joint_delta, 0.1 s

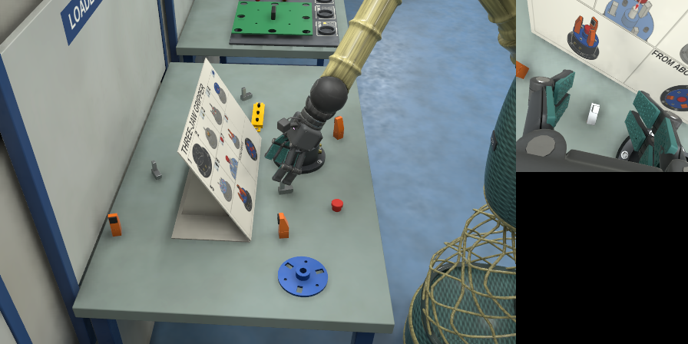R joints 140 -6 39 105 108 24 70, 737 186 88, 46 20 -86, 39 -92 0, 80. Torso joints 505. Base. Camera 570 1237 944, 16 -76 -63, -98 -20 0

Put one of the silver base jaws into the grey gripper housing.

R499497496502494493505500 B500500500
